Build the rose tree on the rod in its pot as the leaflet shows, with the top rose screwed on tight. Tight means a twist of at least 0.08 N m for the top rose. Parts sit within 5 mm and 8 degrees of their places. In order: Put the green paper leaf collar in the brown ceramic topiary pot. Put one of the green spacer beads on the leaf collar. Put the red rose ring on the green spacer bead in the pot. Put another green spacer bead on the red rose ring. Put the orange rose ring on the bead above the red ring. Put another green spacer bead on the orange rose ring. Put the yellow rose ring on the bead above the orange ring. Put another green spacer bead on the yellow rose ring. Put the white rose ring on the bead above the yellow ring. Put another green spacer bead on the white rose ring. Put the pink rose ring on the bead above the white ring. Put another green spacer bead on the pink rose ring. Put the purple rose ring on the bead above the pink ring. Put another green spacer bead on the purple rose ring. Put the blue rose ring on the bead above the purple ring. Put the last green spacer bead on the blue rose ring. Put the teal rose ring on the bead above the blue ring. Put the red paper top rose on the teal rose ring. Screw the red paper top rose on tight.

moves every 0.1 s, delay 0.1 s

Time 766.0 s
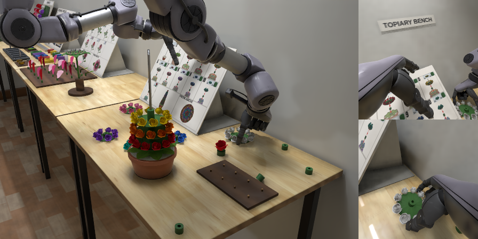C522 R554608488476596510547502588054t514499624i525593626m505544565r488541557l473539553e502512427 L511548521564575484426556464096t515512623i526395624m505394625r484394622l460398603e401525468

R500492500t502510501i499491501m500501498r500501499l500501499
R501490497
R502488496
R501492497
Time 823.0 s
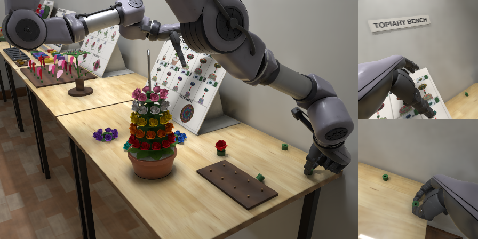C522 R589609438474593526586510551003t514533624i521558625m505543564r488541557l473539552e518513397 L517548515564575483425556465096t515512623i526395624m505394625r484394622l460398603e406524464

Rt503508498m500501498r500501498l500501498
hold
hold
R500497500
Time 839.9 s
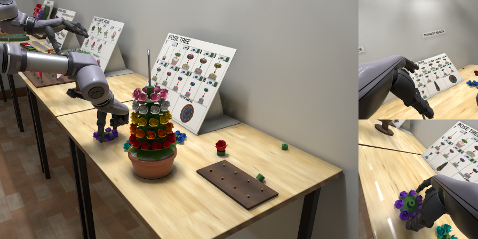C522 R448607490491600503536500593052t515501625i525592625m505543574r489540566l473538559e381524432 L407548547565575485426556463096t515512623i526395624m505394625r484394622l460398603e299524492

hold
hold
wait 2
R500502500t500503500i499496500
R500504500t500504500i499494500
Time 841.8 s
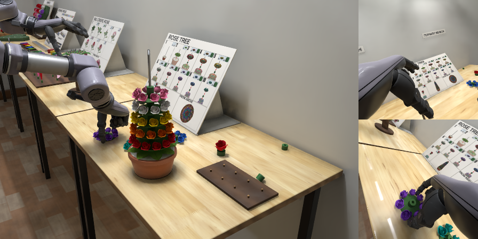C522 R447609490491600503536500593040t514508624i524581626m505543568r489540560l473538555e381524433 L407548547565575485426556463096t515512623i526395624m505394625r484394622l460398603e299524492

R500498500
R501495500t502509500m500500497r500501498l500501498
R501491500
R500486500
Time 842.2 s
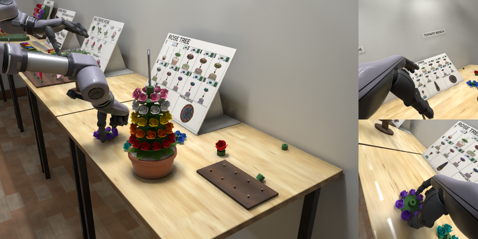C522 R448607490491600503536500593040t514508624i524581626m505543565r488541558l473538553e381524432 L407548547565575485426556463096t515512623i526395624m505394625r484394622l460398603e299525492

R500482501500499500500t501509500i499491499m500501498r500501499l500501499
R501478502
R502470502500499500500
R503461502500498500500r500501499l500501499
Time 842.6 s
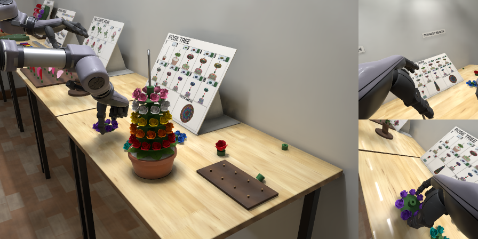C522 R448598491492600503535500594040t515508624i524581626m505544563r488542556l472539552e377525431 L407548547565575485426556463096t515512623i526395624m505394625r484394622l460398603e299525492

R504457502500497500500
R504457501500497501500
R503457501500498501500
R503458502500498500500
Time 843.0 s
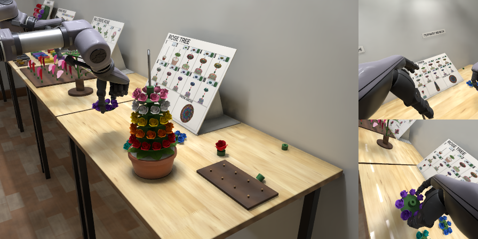C522 R450577491492600503532500595040t515508624i524580626m505544563r488543556l472540551e376525431 L407548547565575485426556463096t515512623i526395624m505394625r484394622l460398603e299525492

R503457504500497500500
R504458505500497500500
R504458504500497500500
R503458502
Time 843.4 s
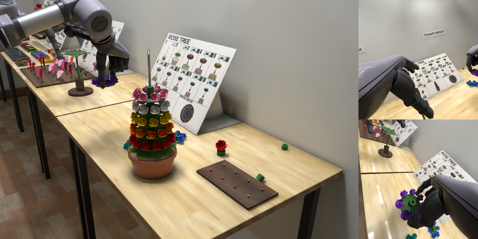C522 R451558493493600502528500596040t515508624i524580626m505544563r488543556l472540551e379524434 L407548547565575485426556463096t515512623i526395624m505394625r484394622l460398603e299525492

R504456501500498500500
R506456501500497500500
R507457501499497501500
R506458502499497501500
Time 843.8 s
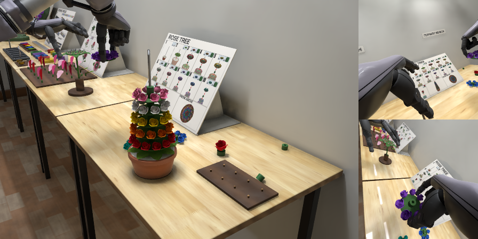C522 R453541493493600502525500597040t515508624i524580626m505544563r488543556l472540551e386522439 L407548547565575485426556463096t515512623i526395624m505394625r484394622l460398603e299524492

R504458503500497500500
R503461503500498500500
R502475502
R501493501
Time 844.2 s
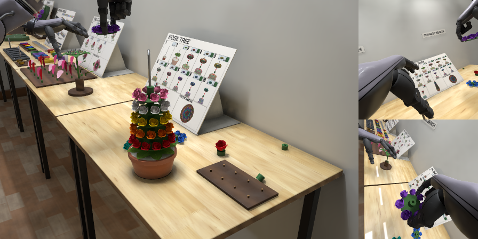C522 R455523494493600501521500598040t515508624i523580626m505544563r488543556l472540551e393519444 L408548547565575485426556463096t515512623i526395624m505394625r484394622l460398603e299524492

hold
hold
B500499500
B500493500
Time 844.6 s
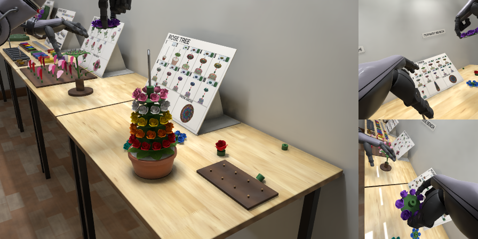C522 R454523494493600501521500598040t515508624i523580626m505544563r488543556l472540551e394519444 L407548547565575485426556463096t515512623i526395624m505394625r484394622l460398603e299524492

B500481500
B500468500
B500457500
B500448500
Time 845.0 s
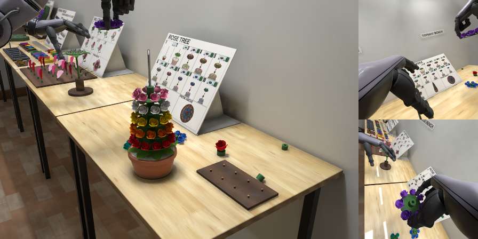C522 R461523484493600501521500598040t515508624i523580626m505544563r488543556l472540551e401519434 L414548537565575485426556463096t515512623i526395624m505394625r484394622l460398603e306525482

B500442500
B500439500
B500437500
B500440500
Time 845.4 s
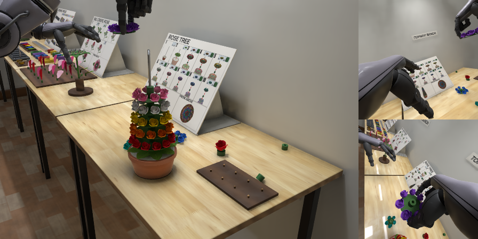C522 R477523462493600501521500598040t515508624i523580626m505544563r488543556l472540551e416519412 L430548515565575485426556462096t515512623i526395624m505394625r484394622l460398603e321525460

B500445500
B500454500
B500464500
B500475500
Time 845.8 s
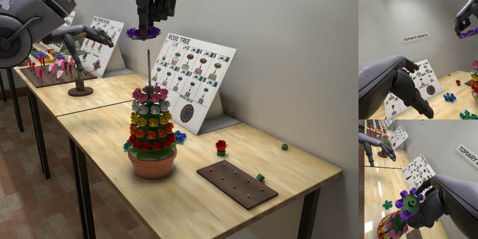C522 R488523446493600501521500598040t515508624i523580626m505544563r488543556l472540551e428519394 L441548499565575485426556462096t515512623i526395624m505394625r484394622l460398603e333524442

B500489500
hold
hold
hold
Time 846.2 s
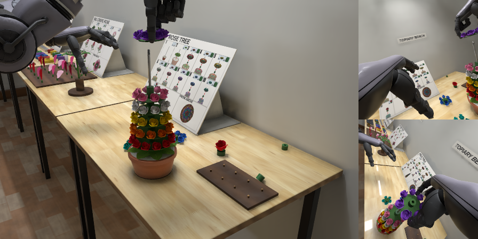C522 R490523443493600502521500598040t515508624i523580626m505544563r488543556l472540551e429519392 L443548496565575485426556463096t515512623i526395624m505394625r484394622l460398603e335524440

hold
hold
hold
R499503501501500502500
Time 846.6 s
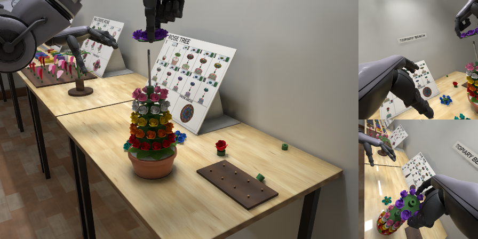C522 R490523442493600501521500598040t515508624i523580626m505544563r488543556l472540551e429519392 L443548495565575485426556463096t515512623i526395624m505394625r484394622l460398603e334524440

R497505501501500504500
R497506500501500503500
R498507501501500502500
R499507500
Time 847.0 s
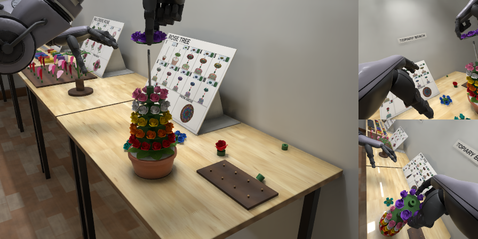C522 R489525443489599503521500598040t515508624i523580626m505544563r488543556l472540551e429519390 L443548495565575485426556463096t515512623i526395624m505394625r484394622l460398603e335525440

R499506500
R499504500
hold
hold
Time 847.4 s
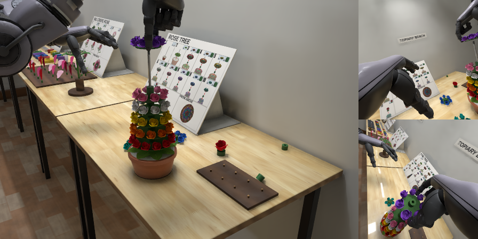C522 R489528443488599503521500598040t515508624i523580626m505544563r488543556l472540551e429520389 L443548495565575485426556463096t515512623i526395624m505394625r484394622l460398603e335524440

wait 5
R500500501
R501500502
hold
hold
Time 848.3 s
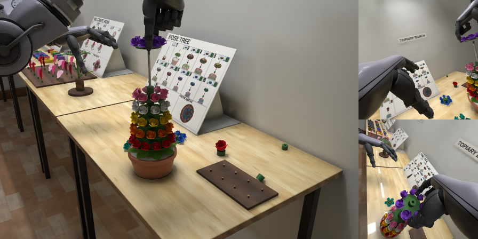C522 R489528443488599503521500598040t515508624i523580626m505544563r488543556l472540551e429520390 L443548495565575485426556463096t515512623i526395624m505394625r484394622l460398603e335524440

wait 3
R499502500
R499503500
R500504500
R500505500
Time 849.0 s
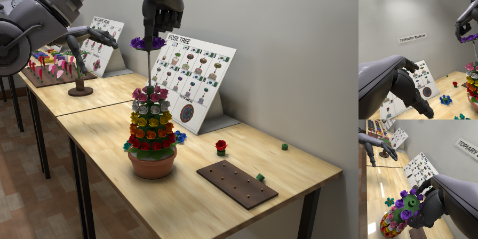C522 R489529443488599503521500598040t515508624i523580626m505544563r488543556l472540551e428520389 L443548495565575485426556463096t515512623i526395624m505394625r484394622l460398603e335524440

R500506500
R500506500
R500507500
R500506500
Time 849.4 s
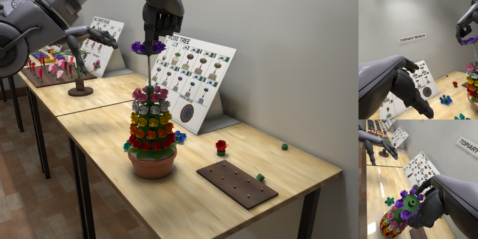C522 R489532443488599503521500598040t515508624i523580626m505544563r488543556l472540551e427520389 L443548495565575485426556463096t515512623i526395624m505394625r484394622l460398603e335524440

R500504500
hold
hold
hold
R500504500
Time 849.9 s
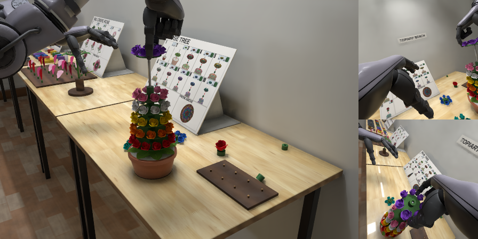C522 R489533443488599503521500598040t515508624i523580626m505544563r488543556l472540551e427521388 L443548495565575485426556463096t515512623i526395624m505394625r484394622l460398603e335524440

R500509501
R500513501
R500516501
R500518500
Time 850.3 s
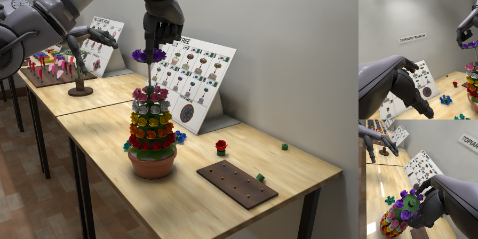C522 R489538443488599503521500598040t514508624i523580626m505544563r488543556l472540551e425521387 L443548495565575485426556463096t515512623i526395624m505394625r484394622l460398603e335524440

R499520499
R499520499
R500519499
R500512500
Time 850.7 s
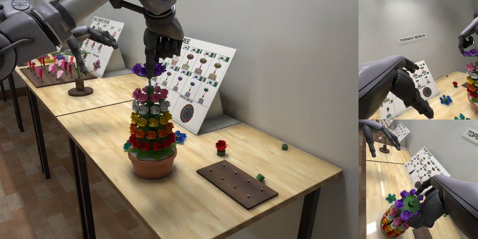C522 R489546443488599503521500598039t514508624i523580626m505544563r488543556l472540551e423522385 L443548495565575485426556463096t515512623i526395624m505394625r484394622l460398603e335524440

R500504500
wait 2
Rt501505500i500496500
R500500500t500501500i500499500
Rt500499500i500501500
